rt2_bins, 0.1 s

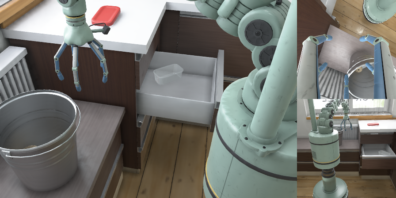R 565 281 866, 2 0 -100, -29 96 -1, 146, tips 0 -83 192, 74 -24 192, 46 63 192, -46 63 192, -74 -24 192. Camera -247 540 1430, 65 -42 -63, -54 -84 1

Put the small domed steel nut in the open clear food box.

0 125 135 129 127 127 142 75 128 131 128 125 129 128 126 126 128 130 126 128 131 129 128
